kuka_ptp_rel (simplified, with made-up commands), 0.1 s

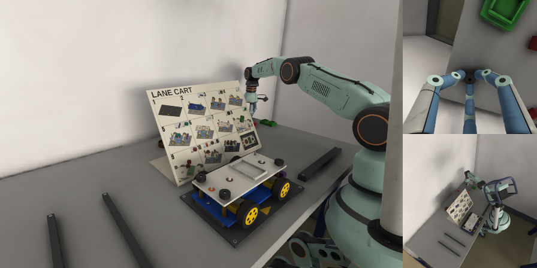R joints 24 56 36 4 76 -106, 614 -284 19, 3 -2 -100, 15 99 -1, 21, tips 0 -19 147, 16 9 147, -16 9 148. Torso joints 165. Base. Camera -94 687 360, 71 -60 -37, -64 -77 0

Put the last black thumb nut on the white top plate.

GRIP(4.4)
SET_thumb({thumb_x 0.0, thumb_y 4.1, thumb_z -1.9})
SET_index({index_x -5.1, index_y -3.1, index_z -3.1})
SET_middle({middle_x 5.3, middle_y -3.0, middle_z -3.1})
